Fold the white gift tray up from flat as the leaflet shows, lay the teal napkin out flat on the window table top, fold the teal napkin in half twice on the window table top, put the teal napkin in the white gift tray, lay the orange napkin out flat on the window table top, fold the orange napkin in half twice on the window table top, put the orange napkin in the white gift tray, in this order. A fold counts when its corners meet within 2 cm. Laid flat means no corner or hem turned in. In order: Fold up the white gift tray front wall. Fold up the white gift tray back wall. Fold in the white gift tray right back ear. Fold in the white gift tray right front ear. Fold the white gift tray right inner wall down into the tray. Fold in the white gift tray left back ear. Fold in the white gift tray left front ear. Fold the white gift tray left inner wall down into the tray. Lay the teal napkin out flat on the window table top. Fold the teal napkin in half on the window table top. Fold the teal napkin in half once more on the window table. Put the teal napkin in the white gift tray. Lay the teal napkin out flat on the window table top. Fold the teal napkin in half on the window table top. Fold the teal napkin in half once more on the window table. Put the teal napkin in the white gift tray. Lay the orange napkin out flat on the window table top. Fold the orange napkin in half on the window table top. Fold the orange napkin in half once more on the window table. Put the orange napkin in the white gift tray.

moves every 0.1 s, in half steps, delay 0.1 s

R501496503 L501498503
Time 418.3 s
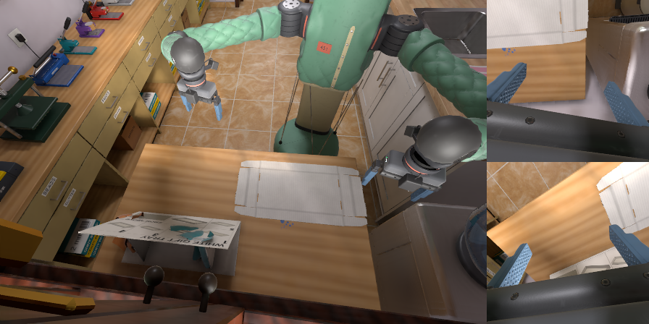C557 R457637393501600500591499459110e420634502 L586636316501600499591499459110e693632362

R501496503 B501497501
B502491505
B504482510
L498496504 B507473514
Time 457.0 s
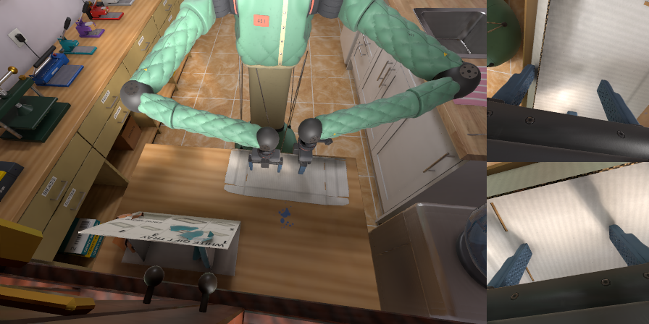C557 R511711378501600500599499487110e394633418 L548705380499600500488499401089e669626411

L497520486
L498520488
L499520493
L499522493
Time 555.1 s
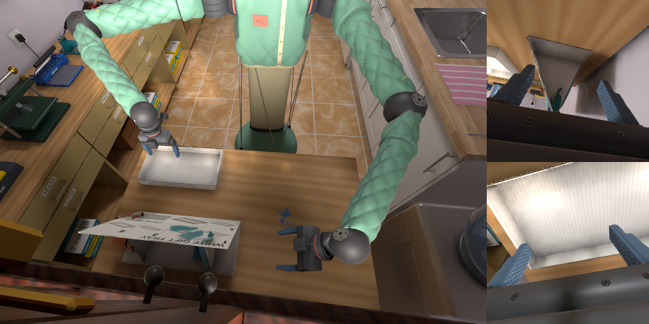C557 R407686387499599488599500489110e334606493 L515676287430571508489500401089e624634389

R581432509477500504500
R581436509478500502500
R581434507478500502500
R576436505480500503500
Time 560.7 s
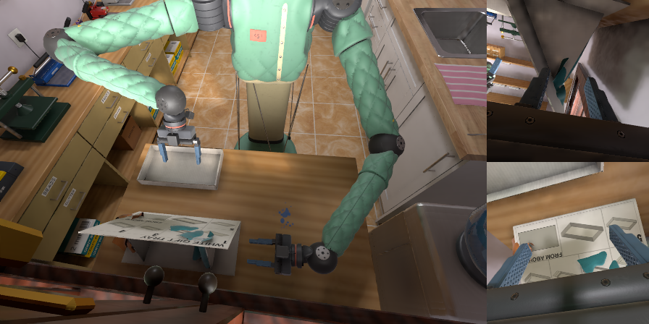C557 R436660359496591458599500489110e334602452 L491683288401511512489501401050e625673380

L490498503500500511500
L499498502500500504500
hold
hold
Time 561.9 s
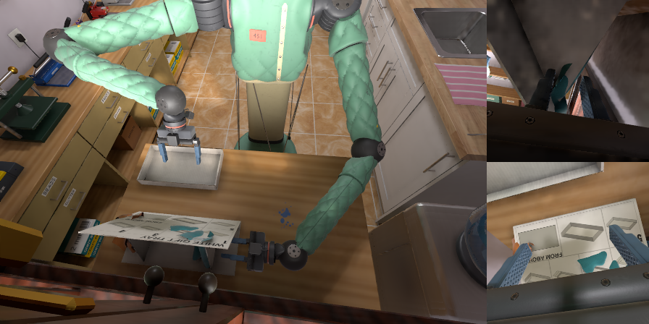C557 R436660359496591458599500489110e334602452 L470682291401505512488501401036e610678379

L478494506
L483494504500500500503
L484494502
L484496502
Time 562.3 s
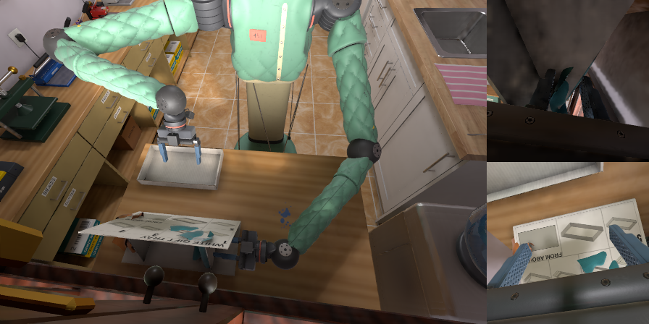C557 R436660359496591458599500489110e334602451 L465681291401505512488501401036e605678378

L483496504500500500495
L485496505
L492494503
hold
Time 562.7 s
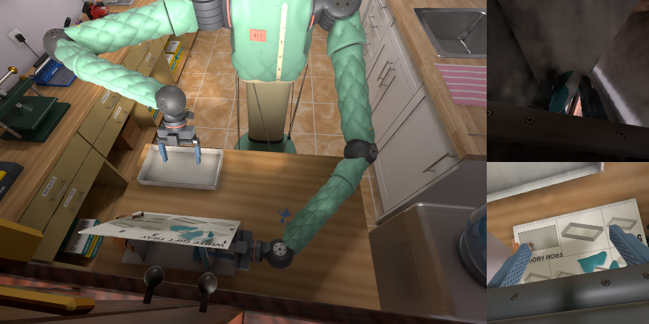C557 R436660359496591458599500489110e334602452 L461681292401505512488501401034e602678377

hold
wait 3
L501496503
L501496503498500499488
hold
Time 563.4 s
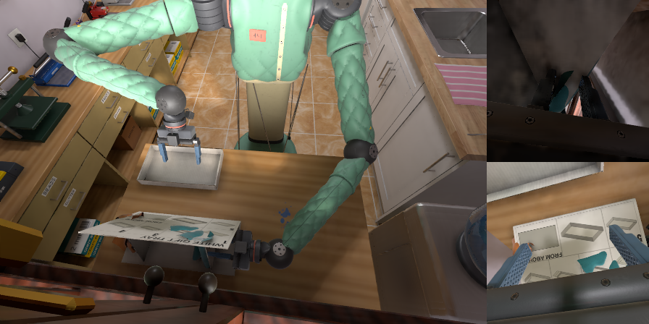C557 R436660359496591458599500489110e334602452 L461681292401505512488501401034e602678377

hold
hold
L503498503500500500489
Le487496495
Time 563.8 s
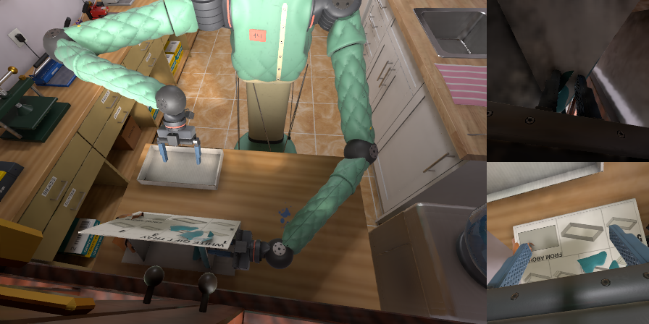C557 R436660359496591458599500489110e334602452 L461681292401505512488500401012e602678377

L502496501500500500495
L502494501499500502495
hold
hold
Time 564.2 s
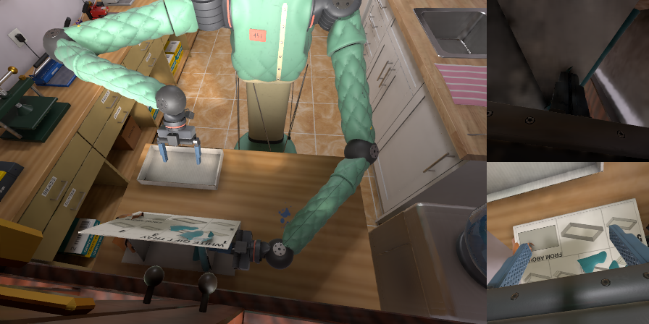C557 R436660359496591458599500489110e334602451 L461681292401505512488500401002e602678377

hold
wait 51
L504498502
hold
hold
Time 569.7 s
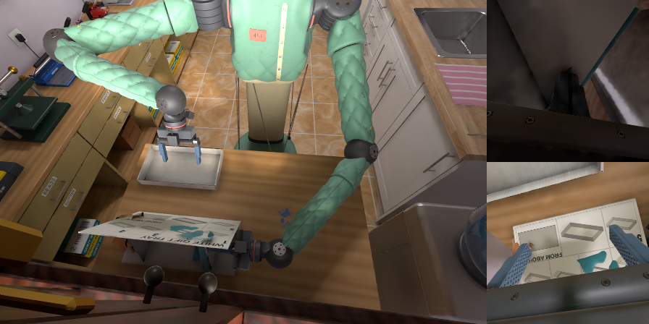C557 R436660359496591458599500489110e334602452 L461681292401505512488500401002e602678377

hold
L506496500
L513496499
L518496499
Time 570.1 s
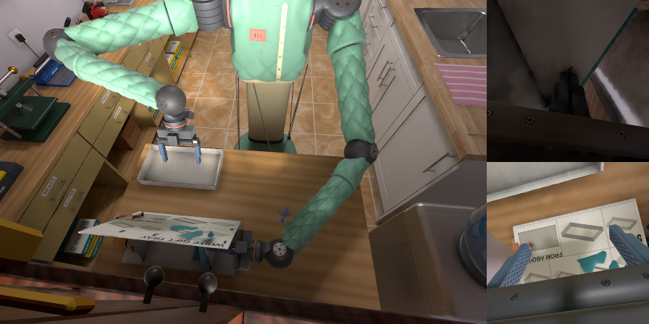C557 R436660359496591458599500489110e334602451 L461681292401505512488500401002e603678377

L519498501
L522496500
L522496500
L520496499
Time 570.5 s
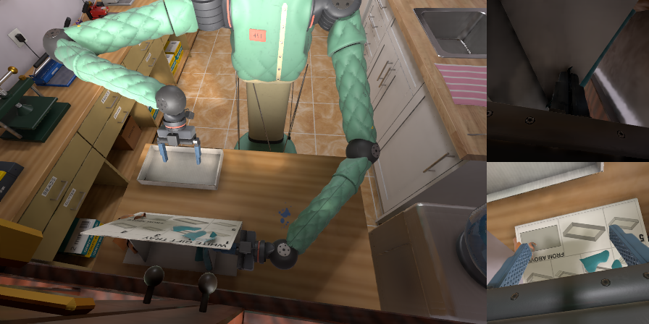C557 R436660359496591458599500489110e334602451 L464681291401505512488500401002e605679378

L514496502e498494495
hold
L504496502
hold
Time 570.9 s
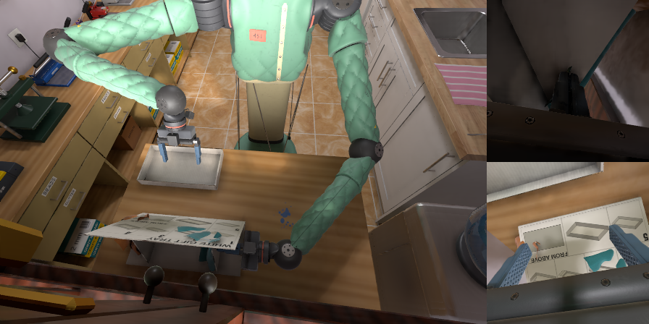C557 R436660359496591458599500489110e334602452 L467681291401505511489500401002e607678378

hold
hold
R495498502504504495500
R485498500511510489496
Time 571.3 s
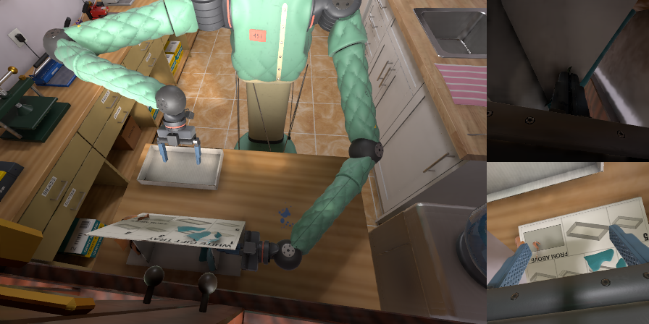C557 R436660359496591458599499489110e334602452 L467681291401505512488500401002e607678378

R477498499517514485500
R470500499520518482493
R468500498523520479500
R468500498523520479497
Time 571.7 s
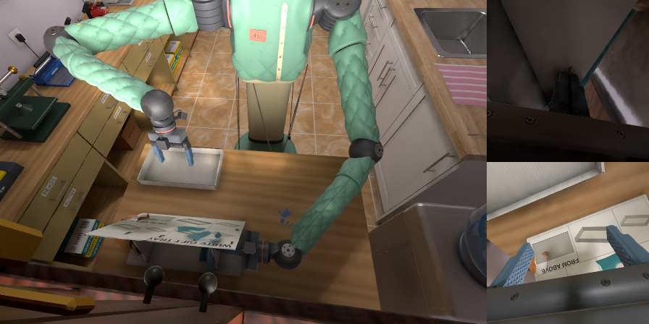C557 R430660358503596471597490476103e332601455 L467681291401505512488500401002e607678378

R468500498523518479500
R468500498523520479497
R469498496523520479500
R471496497523520479497
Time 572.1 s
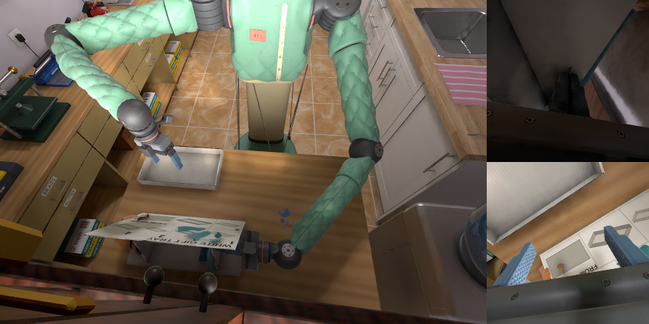C557 R423661357515598486590481460097e331602459 L467681291401505512488500401002e607678378

R471496497523520479500
R471496497521518480497
R471496497521518480500
R469496496523520479497
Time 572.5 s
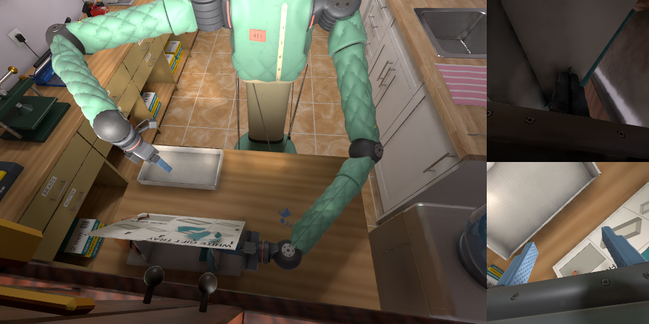C557 R416660356529596500579475444091e330603462 L467681291401505512488500401002e607678378

R471496497523520479500
R471496497523520479497
R472496495521518480500e502502490
R470496494523520481497 Le484500496
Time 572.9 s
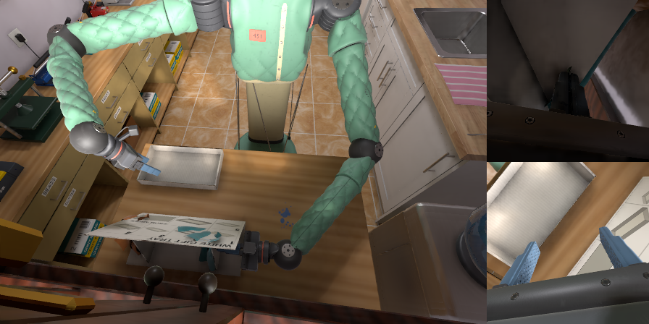C557 R409660355545589510566475429085e330604464 L467681291401505512488500401002e607678378

R470494494523520479500e505512489
R470492494523520479497 L504492502500500500500e482494497
R469498496523520479500e504516484
R470492494522518479497
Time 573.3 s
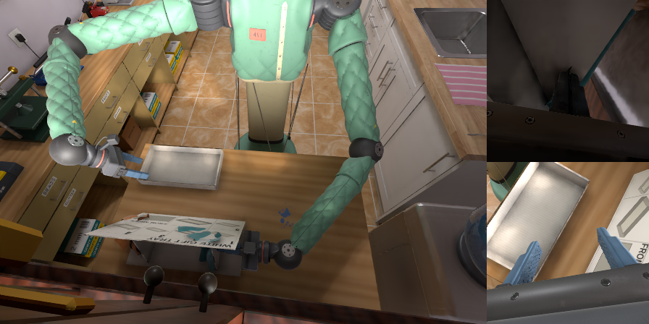C557 R402660353560578517551480416079e330605464 L467681291401505512488500401002e607677378

R471488492521518480500
R473492493523520481497 L503496503
R473492493523520479500
R470494494522520479497
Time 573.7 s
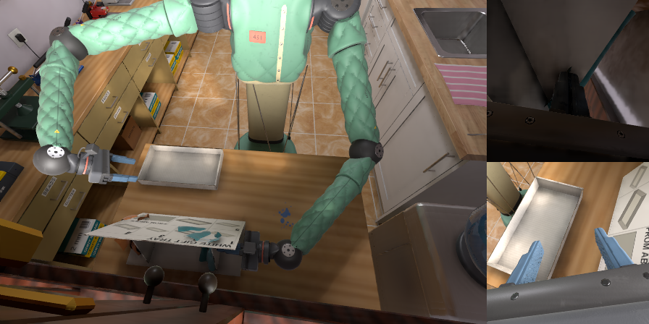C557 R395658351573565520536488407073e330606464 L467681291401505512488501401002e608679377

R468494494522520479500
R469494492523518479497
R470492490523518481500
R471492486523520481497
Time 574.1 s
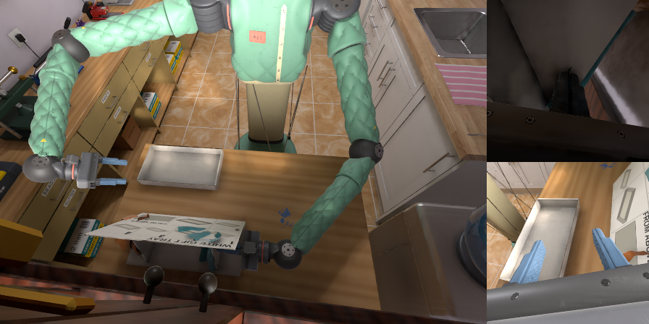C557 R388658349585549518521500402067e330609465 L467681291401505512488500401002e608679377

R471494471523520479500
R475500451522518479497
R479506433522520479500e527526427
R482508422523520479496
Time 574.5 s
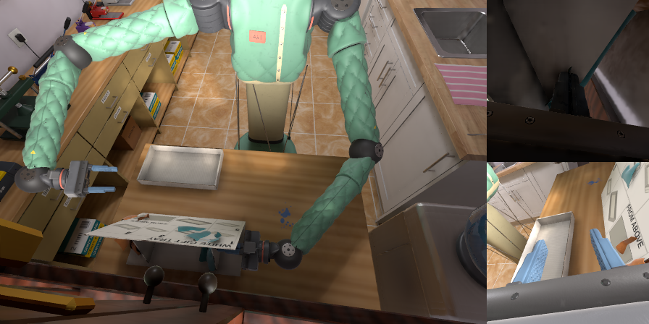C557 R381658340594533512508514401061e331612460 L467681291401505512488500401002e608679378

R482506417523520479500
R484508418523520481497
R482506422521520480500e543536414
R481506423522520479497
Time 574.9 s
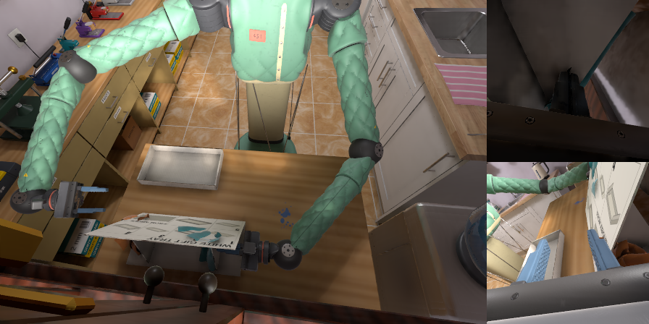C557 R376660322599517502497531405054e337618446 L467681291401505512488501401002e607678378

R483506424521520480500
R487504430519518484500
R488502444516514487500
R491500459511512489500
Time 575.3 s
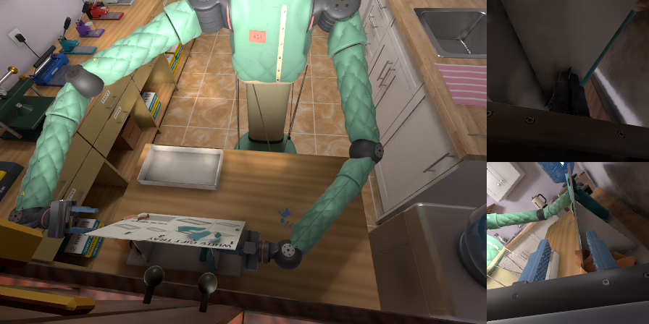C557 R372663306600503491490546412051e345624433 L467681291401505512488500401002e608678378

R497498481
R502496496501502498503
R504494502
hold
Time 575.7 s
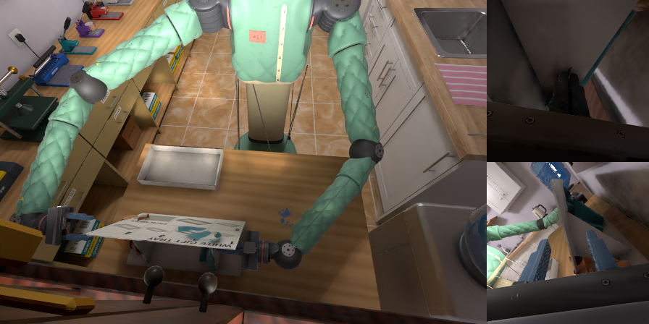C557 R370663302599500487489549414051e348626429 L467681291401505512488500401002e608678378

R504496502500500500496
hold
hold
hold
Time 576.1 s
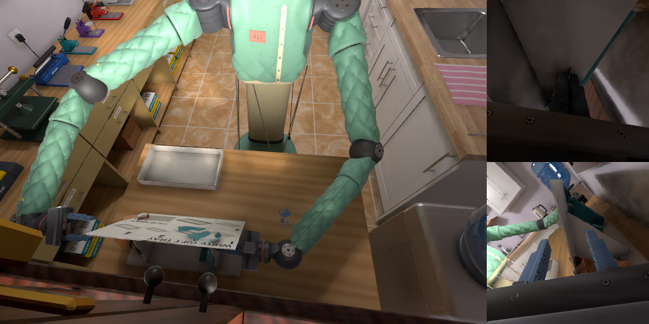C557 R370663302599500487489549414050e348626428 L467681291401505512488501401002e608678378

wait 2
R514496503
R527496502
R540496501e515504480
R550496499
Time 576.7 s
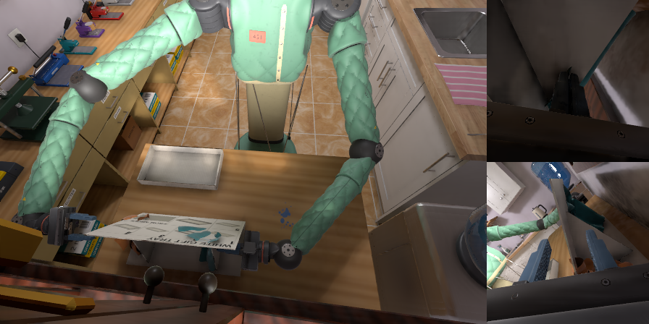C557 R373663302599500487489549414050e348626429 L467681291401505512488500401002e608678378

R554494500
R551496501
R538496502
R527496502
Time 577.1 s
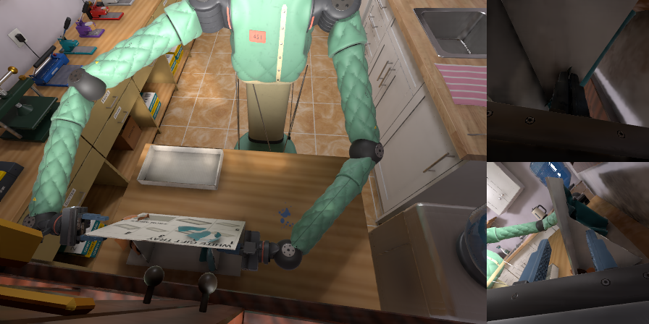C557 R383663302599500487489549414050e347626430 L467681291401505512488500401002e608678378

R514496503
hold
hold
R503496503500500500483
hold
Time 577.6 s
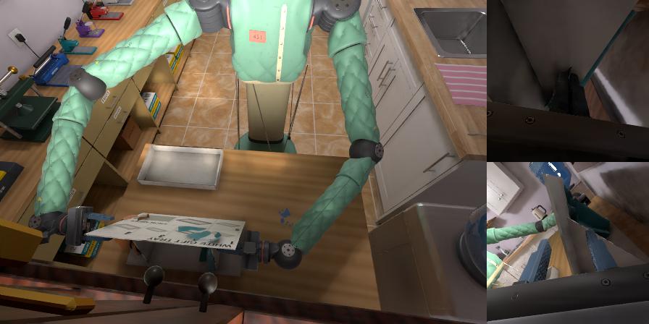C557 R387663302599500487489549414050e346626431 L467681291401505512488500401002e608678378

hold
hold
R502494501500500500478
hold
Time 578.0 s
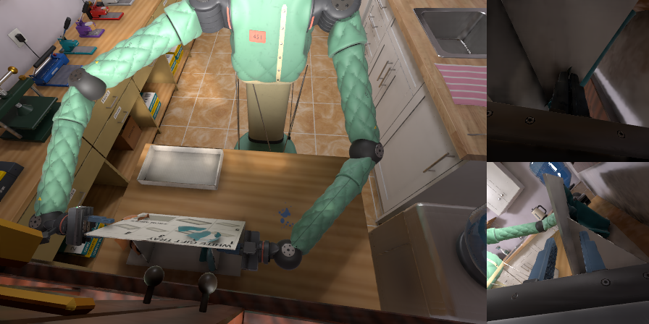C557 R387663302599500487489550414033e346626431 L467681291401505512488500401002e608678378

hold
R503496503
R503496503500500500489
hold
